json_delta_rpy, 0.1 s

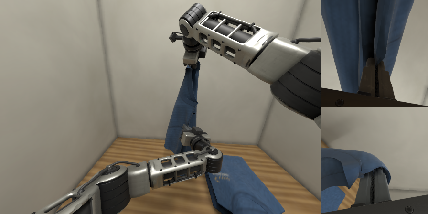R 672 -121 648, 82 -27 -50, 42 -32 85, 3. L 618 -94 360, 98 21 0, -21 96 21, 2. Base. Head 3 18. Camera 133 5 621, 95 5 -31, 5 -100 0

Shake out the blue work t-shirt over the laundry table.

{"right": {"grip": 0.00}, "left": {"grip": 0.01}}
